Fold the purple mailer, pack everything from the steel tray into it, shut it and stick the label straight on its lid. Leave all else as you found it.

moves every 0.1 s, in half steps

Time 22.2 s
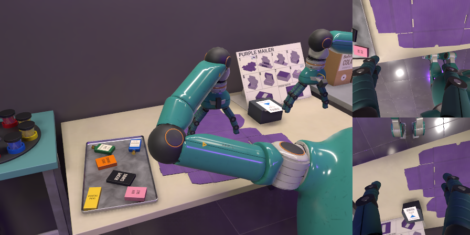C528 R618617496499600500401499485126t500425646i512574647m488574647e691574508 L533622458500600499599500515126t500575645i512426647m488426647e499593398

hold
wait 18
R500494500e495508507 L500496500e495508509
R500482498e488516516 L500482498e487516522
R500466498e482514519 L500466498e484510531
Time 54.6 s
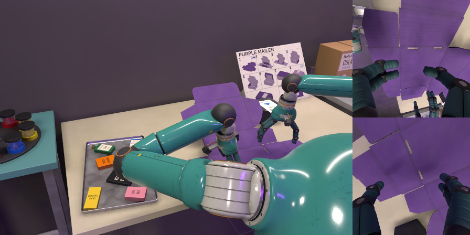C528 R599656504493600506400494499117t500432645i512567647m488566647e673595474 L549657462516594529465478591046t500532629i512469630m488469631e473623420

R421504485517438492500e434496521 L548518479496498517500
R408514489511458494500e418508522 L548518479496498517500e556496553
R404524493506482497500e410518519 L548518479498498516500e554480551
R429538498504494499500e433524511 L548520479498498516500e555472549
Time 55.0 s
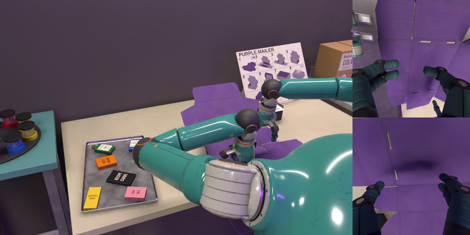C528 R580659502496599513406500467116t500433645i512566647m488566647e656597479 L559661458504596527466476591046t500532629i512469630m488469631e485622431

R465550499e466528503 L548520479496498515500e561472548
R492552499e488528500 L548518479496498515500e565472543
R498548500e496524499 L544516482498498514500e564474539
R500530500 L527510488e542482522
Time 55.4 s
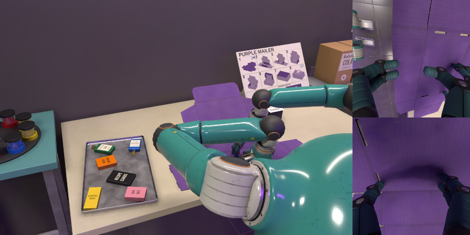C528 R575667502494599513406499466116t500433645i512566646m488566647e651601479 L569664453493596525467474591046t500532629i512469630m488469631e499616441

L507506495498500502500
hold
hold
Rt500500501i500499502
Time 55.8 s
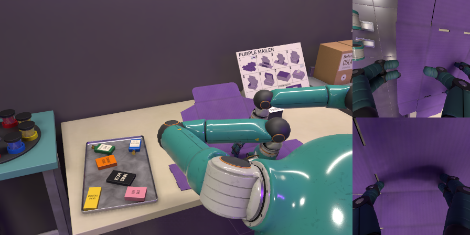C528 R575668502492599513406497466116t500433645i512566646m488566647e652602479 L570665452492597525468474591046t500532629i512469630m488469631e501615442

hold
hold
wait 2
L497538496e496494501
L495572493500502500500e493508495
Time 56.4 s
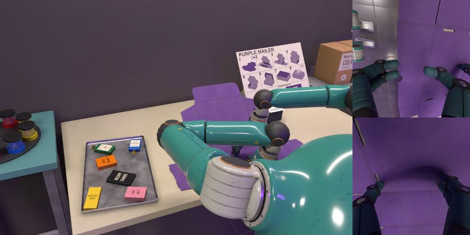C528 R575667502492599513406497466116t500433646i512566646m488566647e652602479 L570671451492597525468474591046t500532629i512469630m488469631e500615442

L492554503
L490518518
L489500526
L490496528
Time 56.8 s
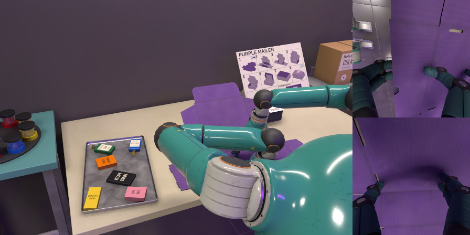C528 R575667502492599513406497466116t500433646i512566647m488566647e652602479 L568675454492597525469474591046t500532629i512469631m488469631e498616441

L495484519t500501500
L497468510
L496456513
L493450521
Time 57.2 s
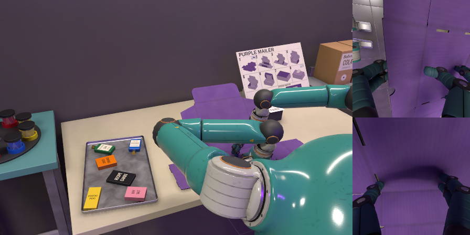C528 R575667502492599513406497466116t500433646i512566646m488566647e652602479 L567668457492596525469474591049t500532629i512467631m488467631e497613441

L488450530m500502499
L481456537500500498500i500503499m500504499
L472466542499500496500i500504499
L464476545501502492500t500501501i500502500m500503500
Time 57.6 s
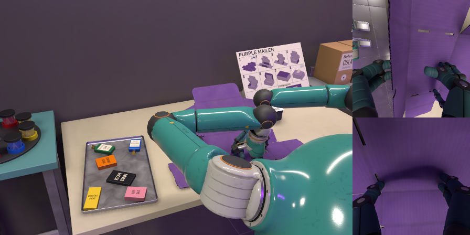C528 R575667503492599513406497467116t500434646i512567646m488566647e652602479 L563660464494597525469474591050t500533629i512466631m488466632e494607440

L456486545505502489500t500498500i500504499m500504499
L453494543506502487500t500495499i500506498m500507498e443492466
L451506541508502487500t500490497i500510497m500511497
L453512539509502489500t500491497i500510497m500511497
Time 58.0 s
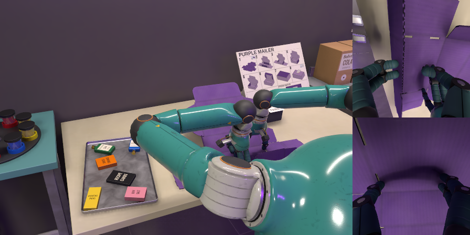C528 R575667503493599514405497468116t500434646i512567646m488566647e652602479 L554659473503595530468472590038t500526628i512470630m488471630e483606434

Rt500499500i500498502 L458518534507500493500t500502501i500502500m500502500
Rt500498499 L469518527505500495500t500507502i500499501m500497501
L489506495500500502500
L509490462493498509500t500504501i500498502
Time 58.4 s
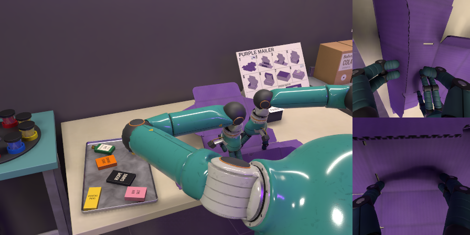C528 R575667503492599513406497467116t500433645i512567647m488566647e652602479 L550660474504595532467471590043t500531629i512470630m488471631e478607429

Ri500497501 L506490443490498512500m500498500
L491498435490498514500t500501500
L484508430492498515500
Rt500498500i500497501 L489514433494498513500i500500499
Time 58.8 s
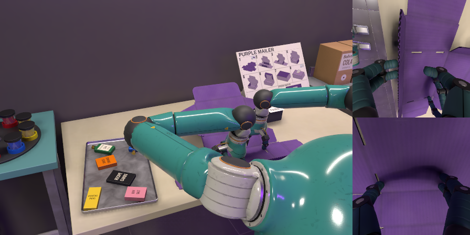C528 R575667503492599513406497467116t500433645i512566647m488566647e652602479 L549660459494596526468473591046t500532629i512469632m488469631e479606431

L496510458
hold
Ri500497501
hold
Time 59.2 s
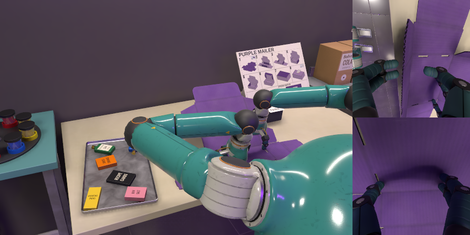C528 R575667503492599513406497467116t500433645i512566647m488566647e652602479 L548660455493597525468474591046t500532629i512469631m488469631e479606431

L492504501e493492495
Rt500498500i500497501 L456514500497506494500
L419520501494512489500
L415514514494524487500
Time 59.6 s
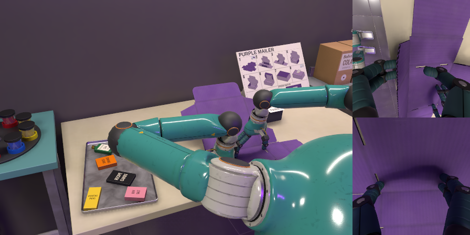C528 R575667502492599513405497467116t500433646i512566646m488566647e652602479 L537663455499597523473478594046t500532629i512469631m488469631e470605422

L438500533492536489500
L475488552493550493500
L507480562495560495500
L531480560499566494500
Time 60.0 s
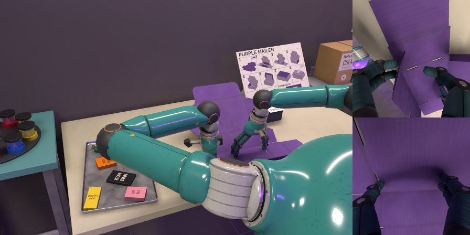C528 R575667502492599513405497467116t500432646i512566646m488566647e652602479 L534660466512598517509482598047t500532629i512469631m488467631e464602415

L546482552501568492500m500503499e527498537
L558488538505568489500
Rt500499500 L566492525508566487500m500504499
L568498509512562486500
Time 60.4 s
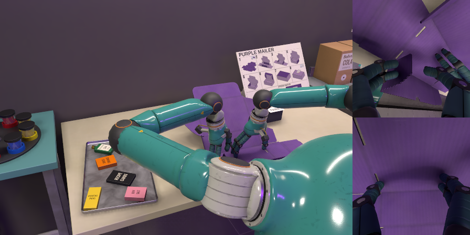C528 R575667502492599513405497467116t500432646i512566646m488566647e652602479 L547658473527595511553475581047t500532629i512469631m488468631e470604422

L566502497516558488500m500504499
Ri500497502 L560508483521552489500
L545510478517540492500
L497502496500500500500
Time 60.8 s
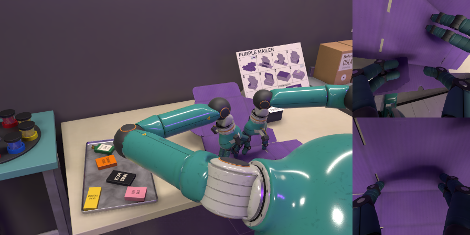C528 R575667502492599513405497467116t500433646i512566646m488566647e652602479 L558659469537592512574463556045t500532629i512469631m488471630e473608424

Rt500499499 L448494521483456508500
L422492521479436511500
L415492502482436513500m500499500
L412482478488446512500m500498501e457460453
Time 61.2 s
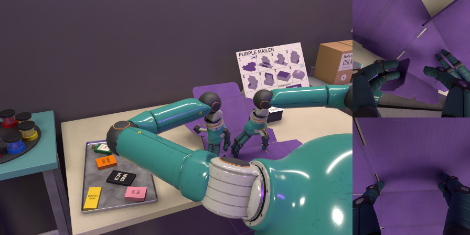C528 R575668503492599513406497467116t500433645i512567647m488566647e652602479 L542656471524596512544478587045t500532629i512469631m488471630e469604421

L410472460495460509500
L407478458499486506500
L409492468503514506500
L423510485507544505500
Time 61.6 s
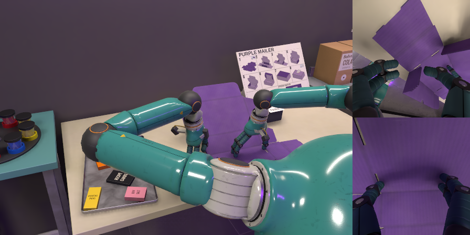C528 R575668503492599513406497467116t500433645i512567647m488566647e652602479 L522653464519597515543478588046t500532629i512469631m488470631e458596405

Rt500498501 L441522498509564505500
Ri500496502 L448528505508570503500
L450528505508572503500
L448530505510574503500
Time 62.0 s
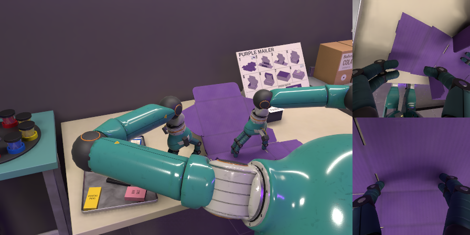C528 R575667502492599513406497467116t500433646i512566647m488566647e652602479 L511658464523597510581475553046t500532629i512469631m488470631e455598397

L452528507510568503500e494502483
Rt500499499i500496501 L472518504506542501500
L490506503
Rt500499499
